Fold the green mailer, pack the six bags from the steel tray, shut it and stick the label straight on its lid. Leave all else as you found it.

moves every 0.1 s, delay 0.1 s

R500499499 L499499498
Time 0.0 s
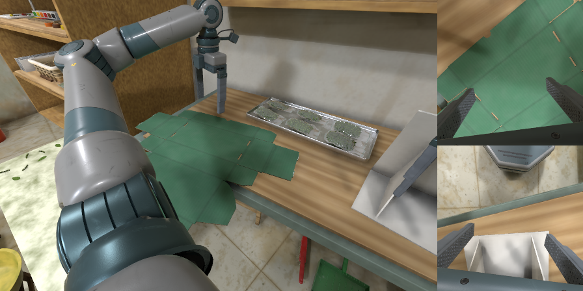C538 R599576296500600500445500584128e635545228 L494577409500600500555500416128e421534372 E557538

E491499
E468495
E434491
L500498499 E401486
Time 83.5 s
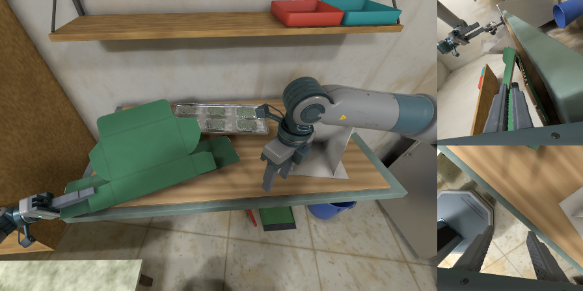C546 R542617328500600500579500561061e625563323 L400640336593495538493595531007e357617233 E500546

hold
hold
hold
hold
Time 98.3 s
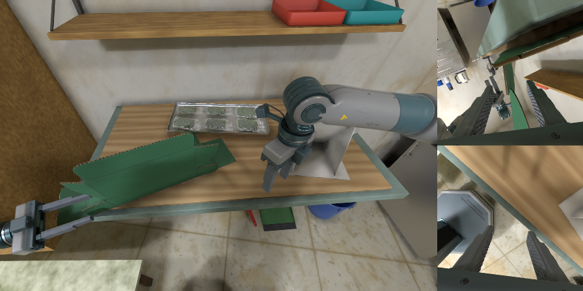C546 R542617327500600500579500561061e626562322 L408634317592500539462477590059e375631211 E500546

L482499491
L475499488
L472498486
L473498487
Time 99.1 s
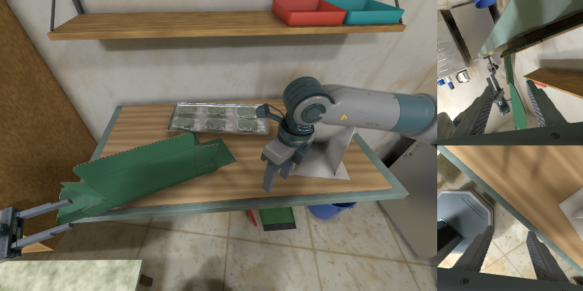C546 R543617327500600500579500561061e626562322 L396634312592500539462477590059e371627209 E500546

hold
R501497499 L501497499
R501492499e499492501 L501492499e501494501
R501483499e499483501 L501483499e501485501
R501474499e499475501 L501474499e501477501
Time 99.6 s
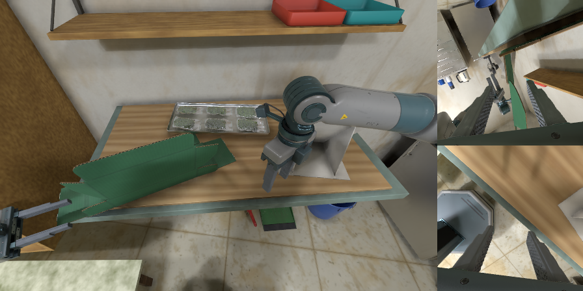C546 R543616327500600500579500561061e626561322 L396633312592500539462477590059e371626209 E500546

R501468499e499470501 L501467499e499472500
R501467499e499470501 L501466499e499472500
R501470499e499472501 L501469499e499473500
R501473499e499474501 L501473499e500474501
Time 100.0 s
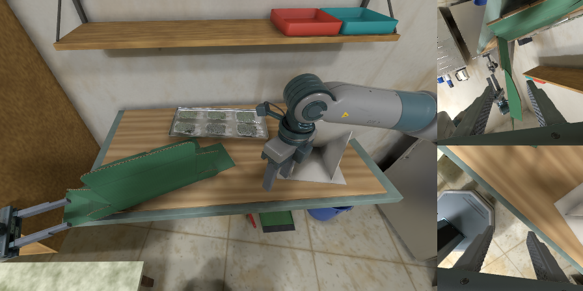C546 R542615327500600500579500561061e626561322 L396632312592500539462477590059e371627209 E500546

R501475499e499475500 L501474499e500474501
R501474499e499474500 L501474499e500474501
R501474499e499475500 L501473499e500474501
R501477499e500477500 L501477499e501475502
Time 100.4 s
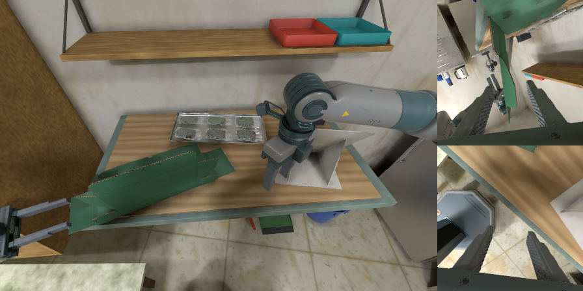C546 R542615327500600500579500561061e626561322 L396632312592500539462477590059e371627209 E500546

R501485499e500483500 L501484499e502481502
L501492499
hold
R501498499
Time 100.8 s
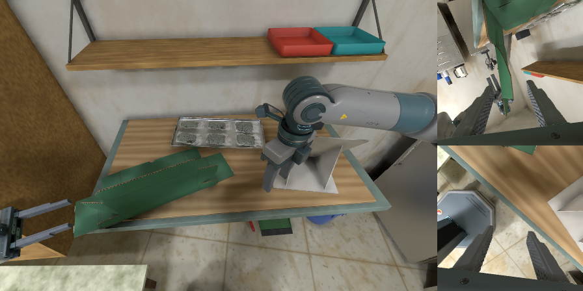C546 R542617327500600500579500561061e626562322 L396634312592500539462477590059e371628210 E500546

hold
hold
hold
R498494499501496500500
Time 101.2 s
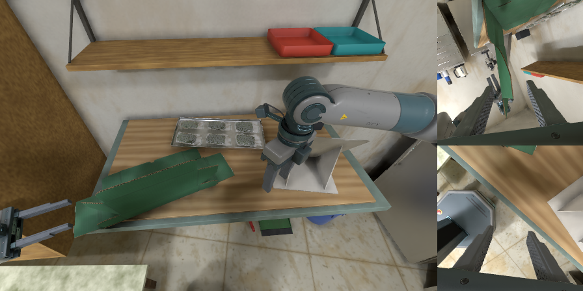C546 R542616327500600500579500561061e626562322 L396634312592500539462477590059e371628209 E500546

R495489500502492499500
R492481501503486499500
R489475502504481499500
R488470502504478499500e486472511
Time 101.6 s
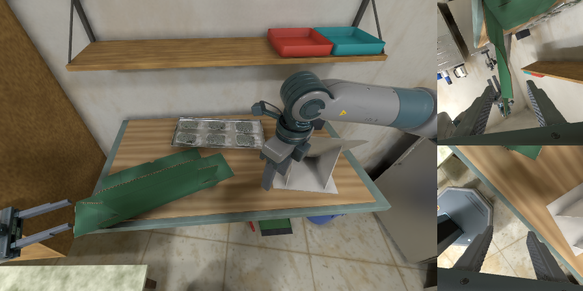C546 R540612328501600503570497571061e623558324 L396634312592500539462477590059e371628209 E500546

R487469502505477499500e487464509
R485469502505477499500e485464509
R483470501505477499500
R479472502504477499500
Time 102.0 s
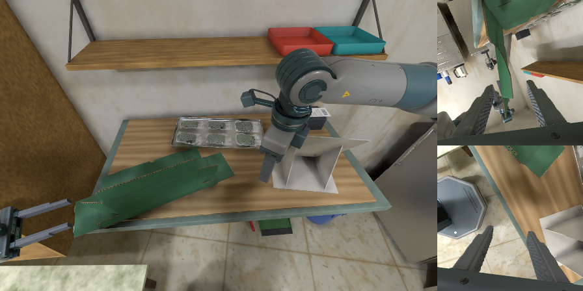C546 R535601329500600509548492587061e618547327 L396633312592500539462477590059e371627209 E500546

R475473502504477499500
R469475501505477499500
R462477500505477499500e464473515
R455482499505478499500e458468515
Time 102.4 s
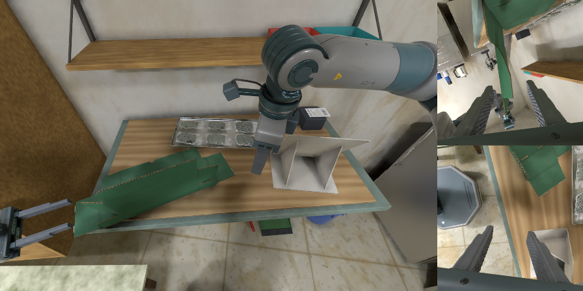C546 R525593330499599514523487596061e608540332 L396633312592500539462477590059e371628209 E500546

R449486499504480499500e451471515
R445490499504481499500
R443492499504482500500
R443493498504483500500
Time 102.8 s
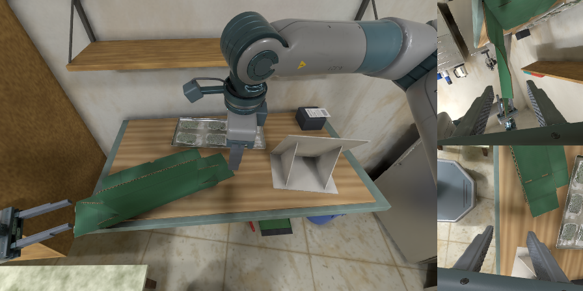C546 R507589330497598518500482598061e591532337 L396634312592500539462477590059e372628209 E500546

R443494496504483500500
R442496494504483500500
R442498491503484500500
R443503487503485500500
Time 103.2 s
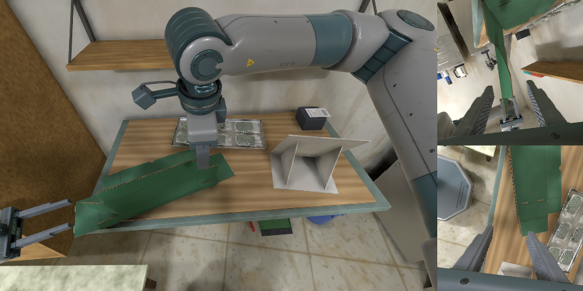C546 R487588328494598521481478596061e572531340 L396633312592500539462477590059e372628209 E500546

R445507484503485500500
R447511481503486500500
R449513481503487500500
R457512482503489500500
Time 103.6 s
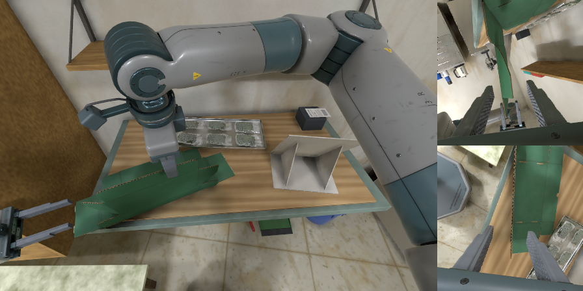C546 R469591323491597522466476591061e553532340 L396634312592500539462477590059e372628209 E500546

R467510486502492501500
R480506491501495501500
hold
hold
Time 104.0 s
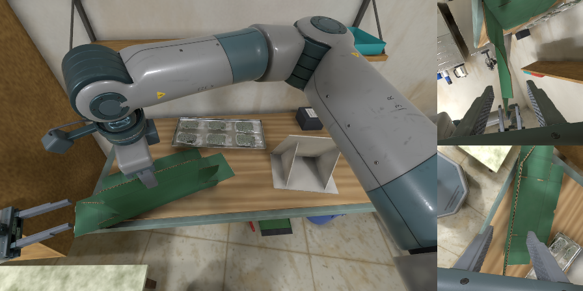C546 R460594320490597523459474588061e545533339 L396634312592500539462477590059e372628209 E500546

R501499498
hold
hold
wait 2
R503499500 B500500501
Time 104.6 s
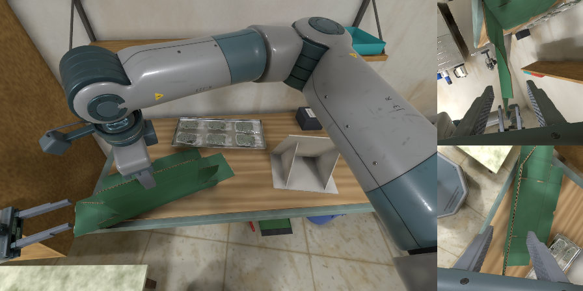C546 R460594320489597523459474588061e544533339 L396634312592500539462477590059e372628209 E500546

R504499500 B500500503
R505499501500501500500 B499499505
R506499502500502500500 B499498508
R507499503500503500500 B499498510
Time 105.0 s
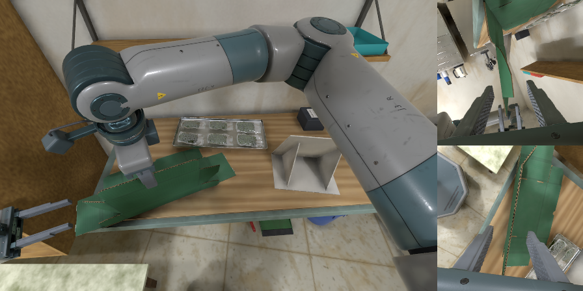C546 R461594320489597523460474588061e545533339 L396634312592500539462477590059e372628209 E500546

R509499504501503500500 B499498512
R510499506501503500500 B499498513
R512499506500504500500 B499497515
R514499507500505500500 B498497517
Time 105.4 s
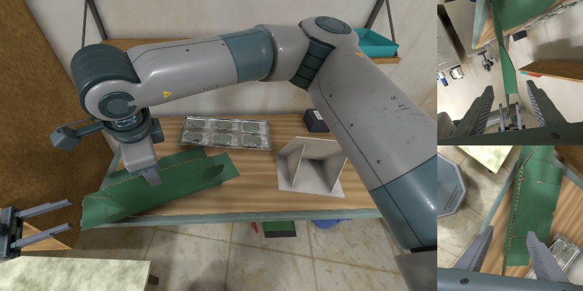C546 R464594322490597524463474589061e548533340 L396634312592500539462477590059e372628209 E500546

R515499507500505500500 B498497519
R516499507500505500500 B498497520
R516499508500505500500 B498496522
R517500509500506500500 B498496523
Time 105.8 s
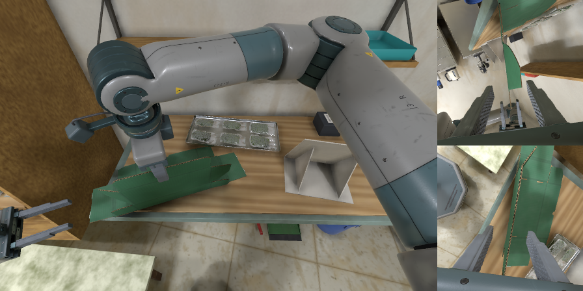C546 R468594325491597525468474591061e552533340 L396633312592500539462477590059e372628210 E500546

R518499509500506500500 B498496523
R519499509500506500500 B498496523
R520499508500506500500 B497495524
R520499508500506500500 B497495525
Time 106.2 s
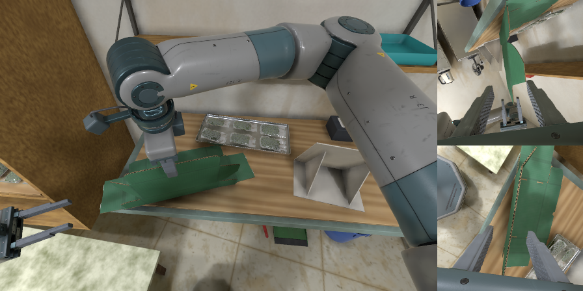C546 R474594328493597525475474593061e559533341 L396634312592500539462477590059e372628209 E500546

R521499507500506500500 B498496525
R520499507500506500500 B498496524
R520500507500506500500 B498496524
R520500507500506500500 B498496523
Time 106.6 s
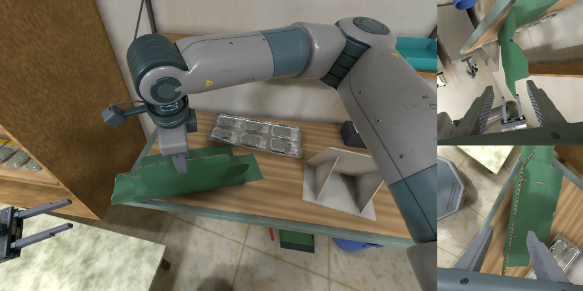C546 R480594331495597525481474595061e564534341 L396634312592500539462477590059e371628210 E500546

R520499506501506500500 B498496522
R518499505501506500500 B498496521
R517499504500506500500 B498496521
R516499504500505500500 B498497519
